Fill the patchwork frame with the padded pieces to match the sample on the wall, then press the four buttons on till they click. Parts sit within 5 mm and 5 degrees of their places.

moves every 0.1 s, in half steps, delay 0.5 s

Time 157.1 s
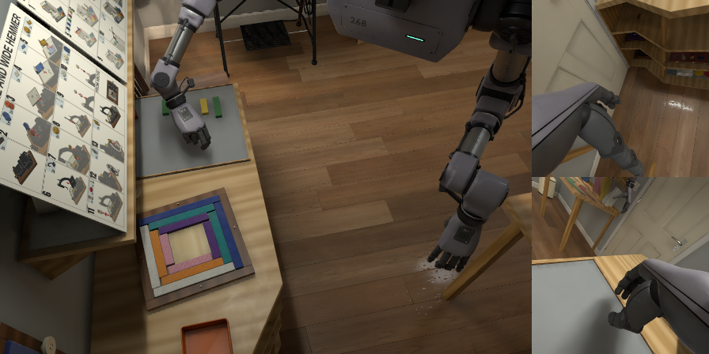C555 R441752465507599490568488428032t515523624i523570625m505571626r489540566l473538559e460649521 L609740368518592534543461582096t515512623i526395624m505394625r484394622l460398603e644683444

R511500559503466503500
R511500557503466503500
R511500557503464503500
R511500559503464503500
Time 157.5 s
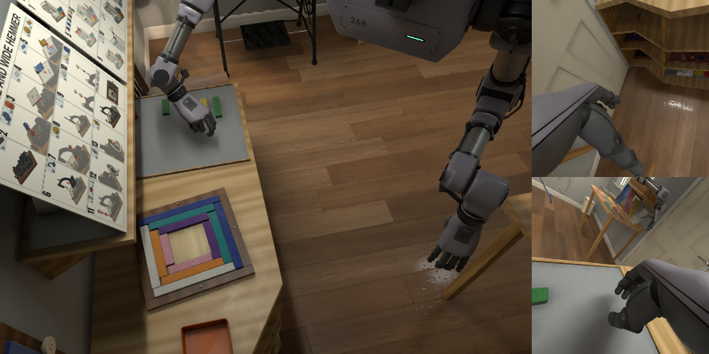C555 R443752478507600494585491449032t515523624i523570625m505571626r489540566l473538559e460647522 L609740368518592534543461582096t515512623i526395624m505394625r484394622l460398603e644683444

R509500558503466503500
R511502559501464504500
R511504557501464504500
R511506553501468503500
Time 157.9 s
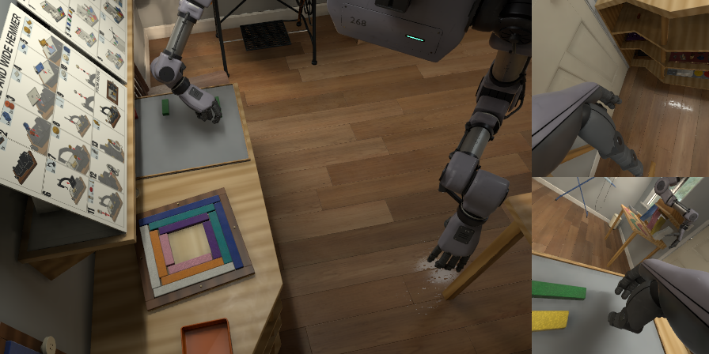C555 R445752491505600497596494473032t515523624i523570625m505571626r489540566l473538559e459644524 L609740368518592534543461582096t515512623i526395624m505394625r484394622l460398603e644683444

R509506546501474503500
R507508534501480503500
R504510525501486503500
R502508513499492502500
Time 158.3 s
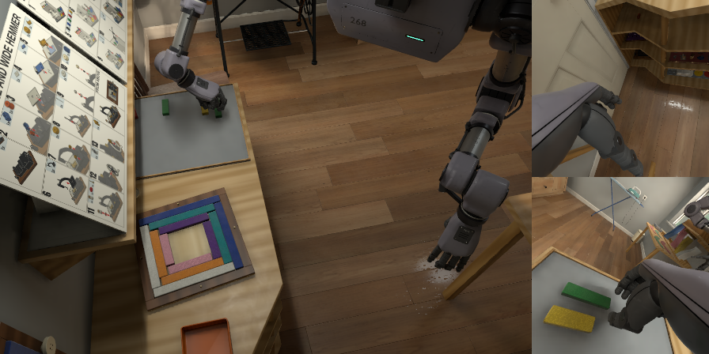C555 R447753504502600499600498500032t515523624i523570625m505571626r489540566l473538559e460640526 L609740368518592534543461582096t515512623i526395624m505394625r484394622l460398603e644683444

R500506506500496500500
hold
hold
R500500500
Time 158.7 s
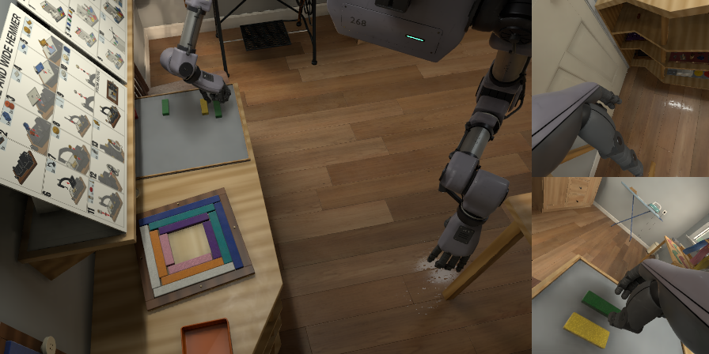C555 R449755514500600500598500520032t515523624i523570625m505571626r489540566l473538559e462639529 L609740368518592534543461582096t515512623i526395624m505394625r484394622l460398603e644683444

hold
R500504500
R499522497
R499538496501500503500
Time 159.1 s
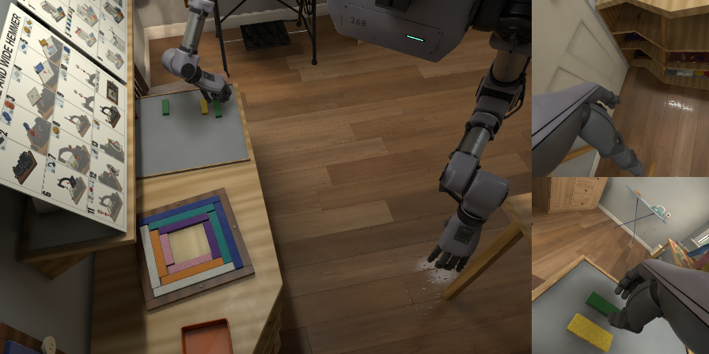C555 R449755515500600500598500521032t515523624i523570625m505571626r489540566l473538559e463641530 L609740368518592534543462582096t515512623i526395624m505394625r484394622l460398603e644683444

R502536494
R501524498
R499512502
hold
R500500500
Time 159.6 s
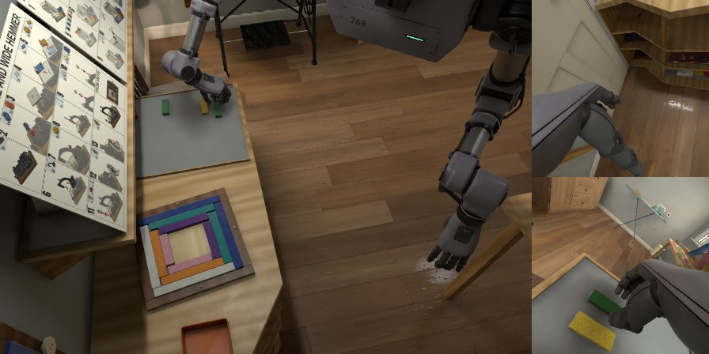C555 R448758515500600500598500521032t515523624i523570625m505571626r489540566l473538559e465644529 L609740368518592534543462582096t515512623i526395624m505394625r484394622l460398603e644683444

Rt500501500i500499500m500497499
Rt500505500i500495500m500494499
hold
Rt500504500i500495500m500495500
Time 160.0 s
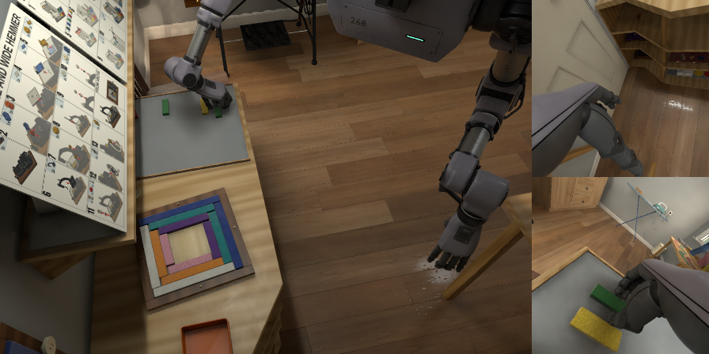C555 R449763514500600500598500521032t515523624i523570625m505571626r489540566l473538559e470652528 L609740368518592534543462582096t515512623i526395624m505394625r484394622l460398603e644683444

Rt500504500i500495500m500496500
Rt500499500i500495500m500501500
R500496500t500501500i500499500m500499500
R499476497t500506498i500499499m500498499r500500499l500500499
R498458487500504500500r500500497l500500497
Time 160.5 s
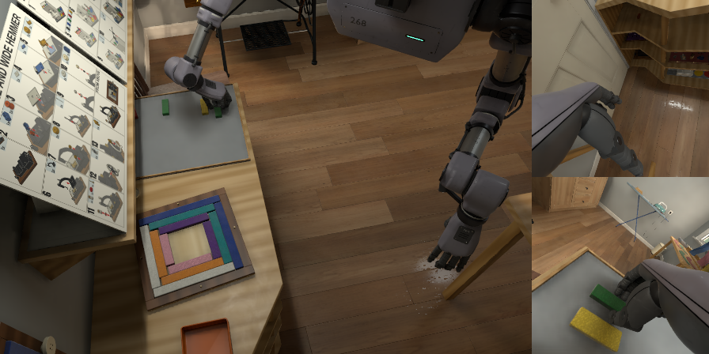C555 R449763514499600500598501521024t515527624i522567625m505566625r489540566l473538559e470652528 L609740368518592534543462582096t515512623i526395624m505394625r484394622l460398603e644683444

R494460451499514502500i500498499m500497499
R494472415498526506500t501505499i500497499r500500497
R492486397497532508500r500500497l500501498
R490496397500532506500r500501498
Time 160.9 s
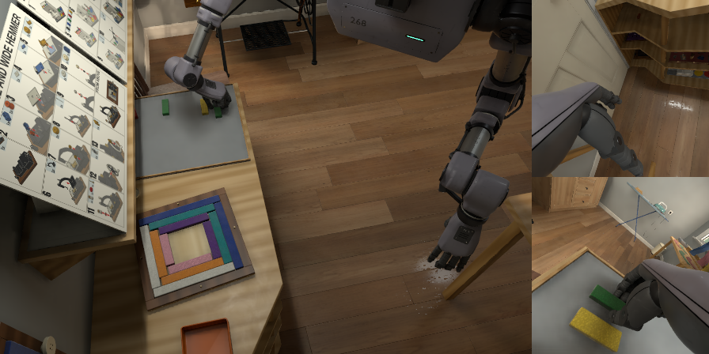C555 R449763514499600500598501521023t515526625i522563626m505565625r489540566l473538559e470651528 L609740368518592534543462582096t515512623i526395624m505394625r484394622l460398603e644683444

R493500395500532506500
R492500393499534508500
R489500394499534508500
R490500397502532507500
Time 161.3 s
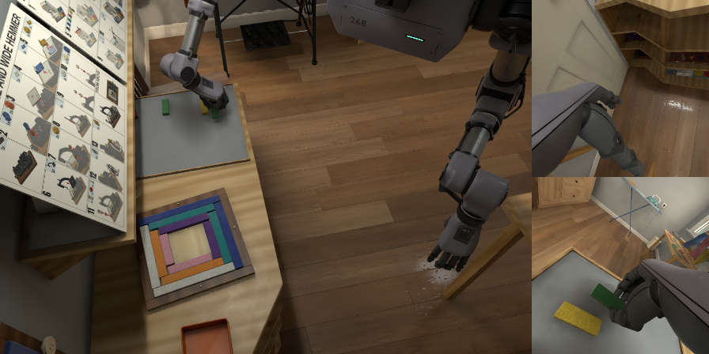C555 R448755504497600500599503511021t515528624i522565625m505564625r489540563l473538556e463642528 L609740368518592534543461582096t515512623i526395624m505394625r484394622l460398603e644683444

R492500397502532507500
R491502395501532509500
R491502395501532509500
R490500397502532507500
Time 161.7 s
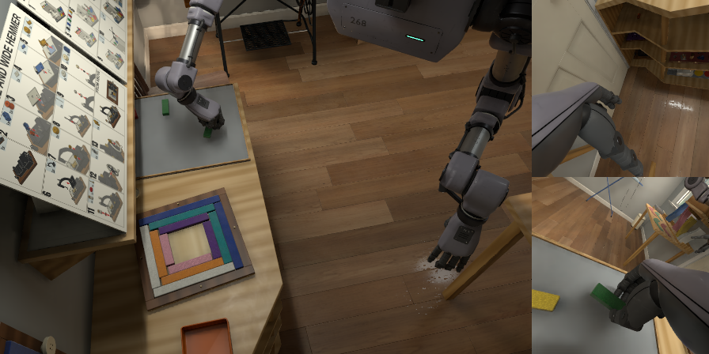C555 R446754481491600502599509486021t515528624i522564625m505564625r488541561l473539555e464649524 L609740368518592534543462582096t515512623i526395624m505394625r484394622l460398603e644683444

R489500394504534508500
R490500392504534506500
R491500395504532506500
R489500394506532508500
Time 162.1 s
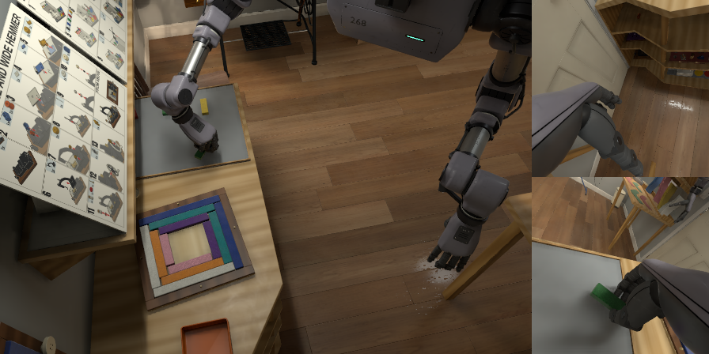C555 R443754455486599507590515459021t515528624i522564625m505564625r488541561l473539555e471667513 L609740368518592534543462582096t515512623i526395624m505394625r484394622l460398603e644683444

R491500395506532506500
R491500395506532506500
R489500394506532506500
R490500397506532506500
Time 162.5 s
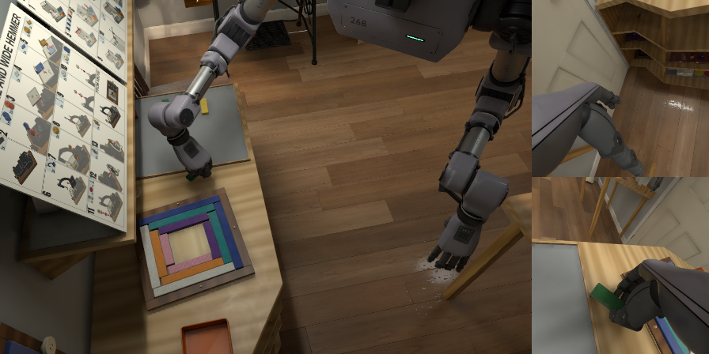C555 R441754435485598513578520441021t515528624i522564625m505564625r488541561l473539555e476677500 L609740368518592534543462582096t515512623i526395624m505394625r484394622l460398603e644683444

R490500405504528506500
R491502418505524504500
R493504442503518503500
R496504458501514503500
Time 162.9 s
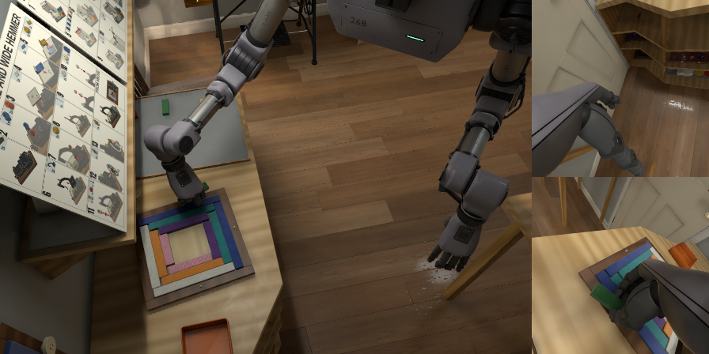C555 R439754411485597521560526424021t515528624i522564625m505564625r488541561l473539555e482686476 L609740368518592534543462582096t515512623i526395624m505394625r484394622l460398603e644683444

R498504476501508503500
R498502489
hold
hold
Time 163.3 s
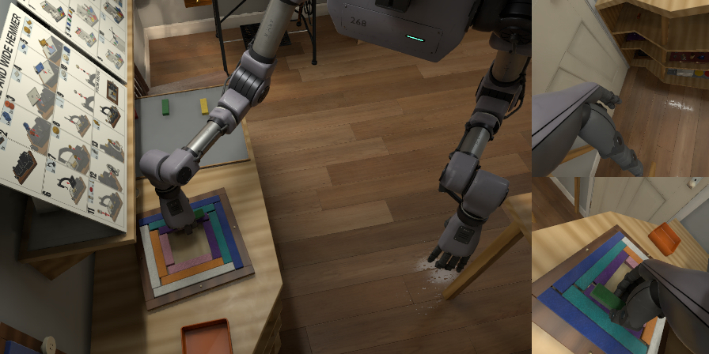C555 R437754391488595528541531414021t515528624i522564625m505564625r488541561l473539555e484686454 L609740367518592534543462582096t515512623i526395624m505394625r484394622l460398603e644683444

hold
R498506499502498505500
R497510497504496508500
R499514496
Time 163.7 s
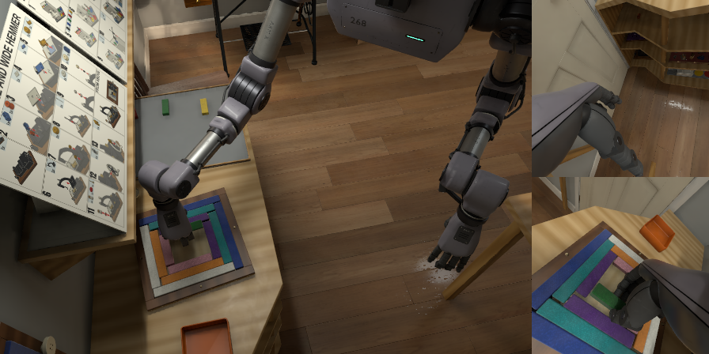C555 R437755384489595530535532412021t515528624i522564625m505564625r488541561l473539555e485684446 L609740368518592534543462582096t515512623i526395624m505394625r484394622l460398603e644683444

R500518500
R499520504
R499518504
R499512504
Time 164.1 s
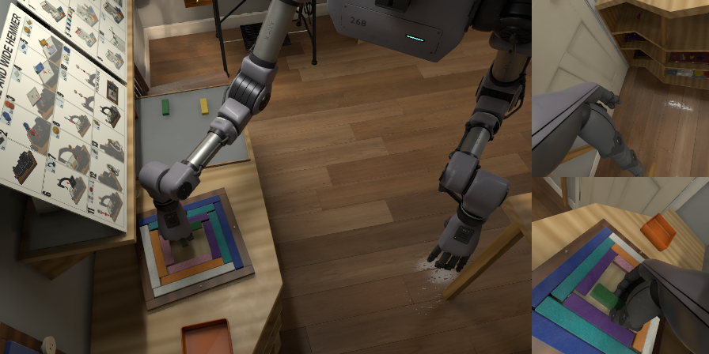C555 R436756384486594531535534413021t515528624i522564625m505564625r488541561l473539555e485684446 L609740368518592534543462582096t515512623i526395624m505394625r484394622l460398603e644683444

R499508504t500504500i500498500r500500499l500500499
R499504502t500501500i500499500m500499500r500500499l500500499
Rt500499500i500501500m500501500r500500501l500500501
Rr500500501l500500501
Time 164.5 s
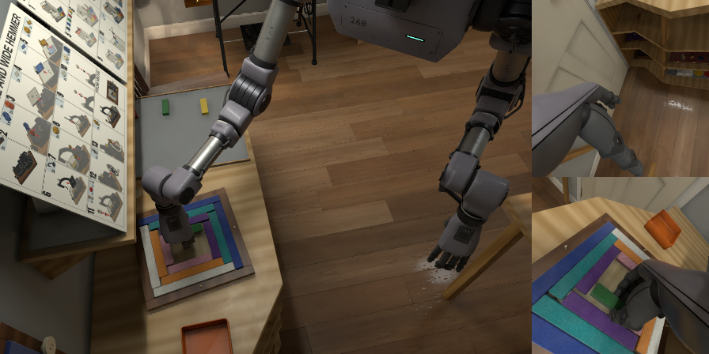C555 R436760385485594532535535413021t515528624i522564625m505564625r488541561l473539555e486683444 L609740368518592534543462582096t515512623i526395624m505394625r484394622l460398603e644683444

Ri500501500m500501500
Rt500499500i500501500m500502500
Rt500497500i500503500m500503500
Ri500503500m500503500
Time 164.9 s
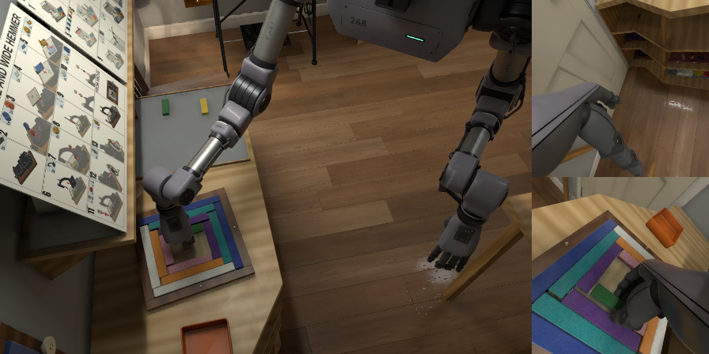C555 R436761385485594531535535413022t515527625i522564625m505564625r488541560l473539554e485683444 L609740368518592534543462582096t515512623i526395624m505394625r484394622l460398603e644683444

Ri500503500m500504500r500499502l500499501
Ri500503500
R499500502
R496498511i500503500l500500501
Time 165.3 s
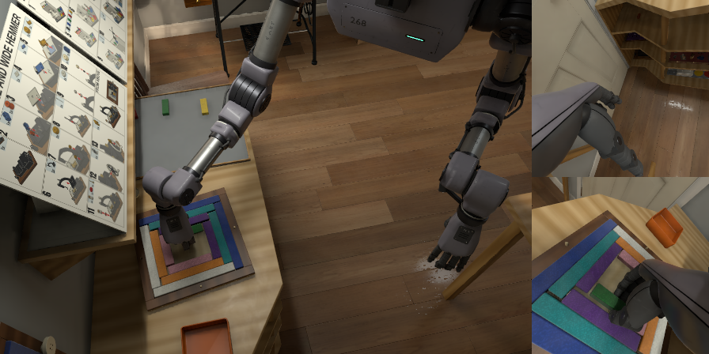C555 R436761385485594531535535413024t515526624i522566625m505566625r488541561l473539555e485683444 L609740368518592534543462582096t515512623i526395624m505394625r484394622l460398603e644683444

R493496519
R493496519i500501500r500500501l500500501
Rr500500502l500500502
R503502492i500499500
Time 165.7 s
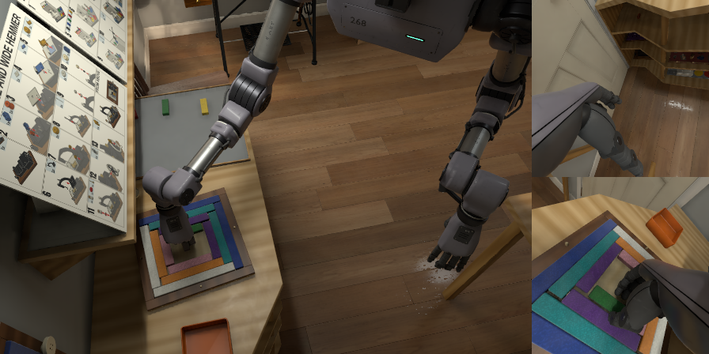C555 R436761385485594531535535413030t515524624i522568625m505570625r489540563l473538556e485683444 L609740368518592534543462582096t515512623i526395624m505394625r484394622l460398603e644683444

R507500481i500498500m500499500
R507486479
R505478487r500500501
R501484496l500500501
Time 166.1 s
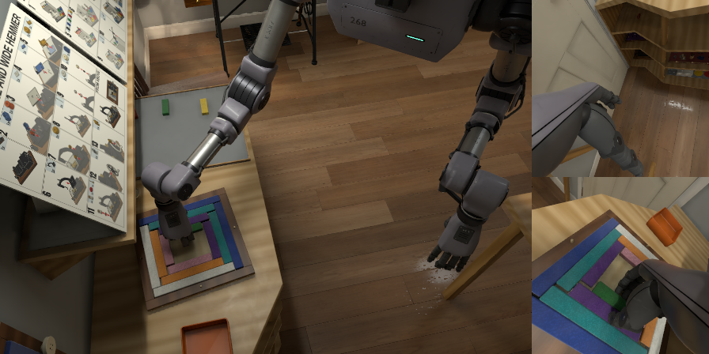C555 R435760388485594531535535413033t515524624i523572625m505571625r489540563l473538557e485684447 L609740368518592534543462582096t515512623i526395624m505394625r484394622l460398603e644683444

R500494500i500501500r500500501
hold
hold
hold
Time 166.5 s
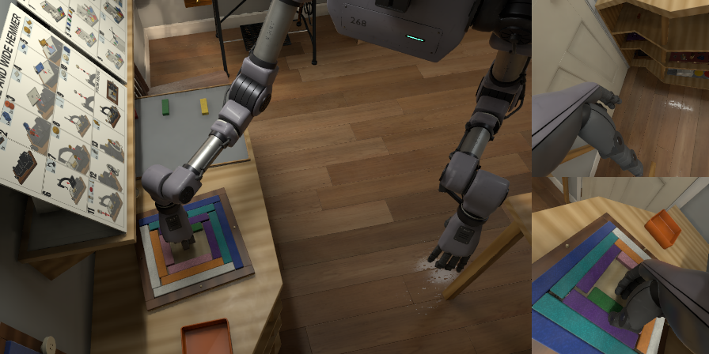C555 R436759385485594531535535413031t515524624i523570625m505570625r489540565l473538559e485684445 L609740367518592534543462582096t515512623i526395624m505394625r484394622l460398603e644683444

R497490501498506499500
R494480500496516499500
R491480501492526497500
R491486501491532497500
R489490500491534497500
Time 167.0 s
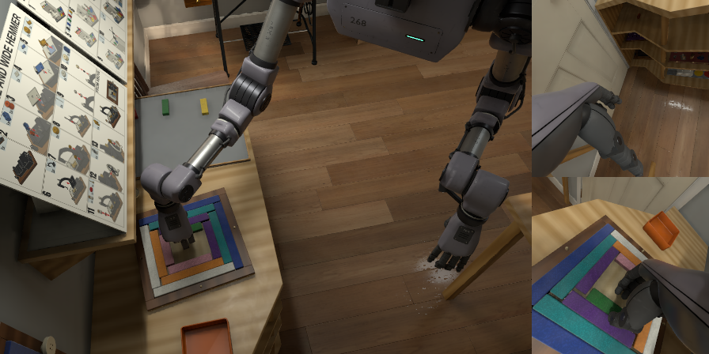C555 R436757385485594531535535413032t515524624i523571625m505570625r489540566l473538559e486684445 L609740368518592534543462582096t515512623i526395624m505394625r484394622l460398603e644683444

R489492500490534499500
R489494500490534499500
R490498503490534499500
R489500500489534500500
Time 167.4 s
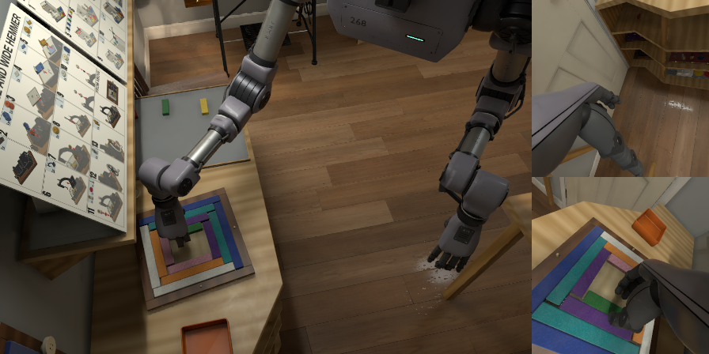C555 R435754385491595529523531408032t515524624i523571625m505570625r489540566l473538559e485685448 L609740368518592534543462582096t515512623i526395624m505394625r484394622l460398603e644683444

R489500500489534500500
R489500500490534503500
R490500503490534503500
R493500502490532503500
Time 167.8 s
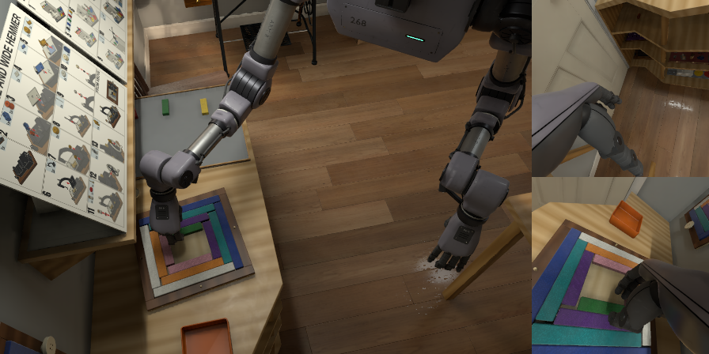C555 R433752385499597524498524403032t515524624i523571625m505570625r489540566l473538559e485686454 L609740368518592534543461582096t515512623i526395624m505394625r484394622l460398603e644683444

R493500502492530504500
R494500500492524504500
R496500501495518502500
hold
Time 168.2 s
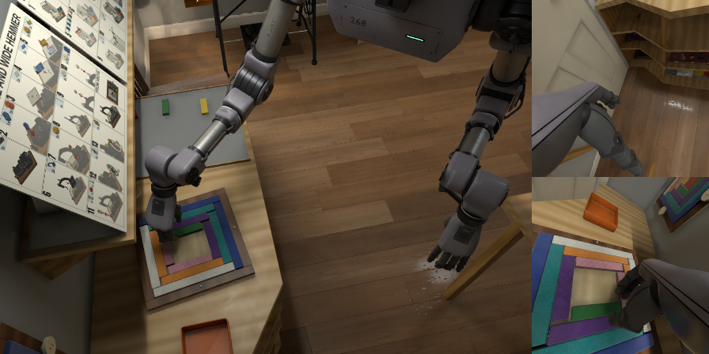C555 R430752384504599516472516405032t515524624i523571625m505570625r489540566l473538559e487687458 L609740368518592534543462582096t515512623i526395624m505394625r484394622l460398603e644683444

hold
hold
B499498497
B495492487
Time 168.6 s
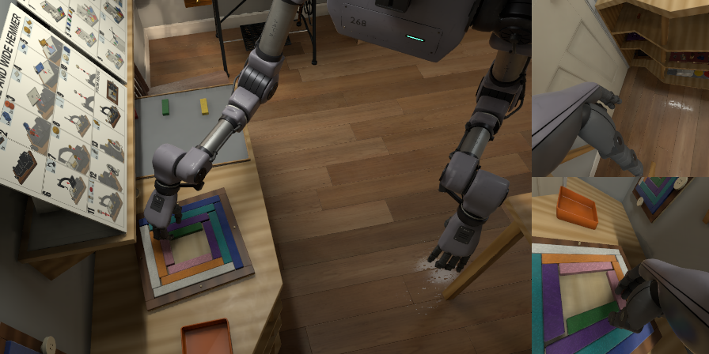C555 R429752384504600508453509412032t515524624i523571625m505570625r489540566l473538559e490689461 L609740368518592534543462582096t515512623i526395624m505394625r484394622l460398603e644683444

B488485472
B482478458
B477471446
B473466437
B470464432
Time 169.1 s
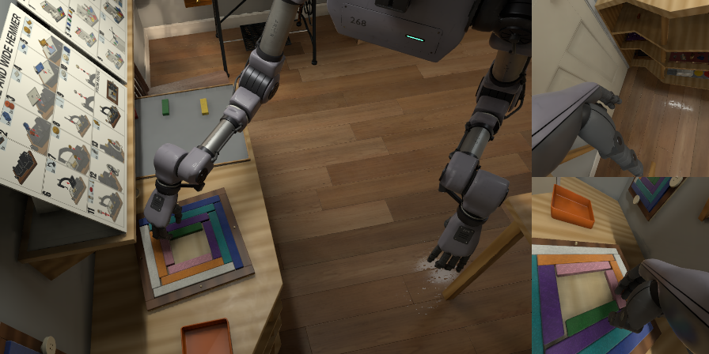C555 R429752385504600508451509414032t515524624i523571625m505570625r489540566l473538559e491689462 L609740367518592534543462581096t515512623i526395624m505394625r484394622l460398603e644683444

B468462428
B469463429
B470465432
B473468437
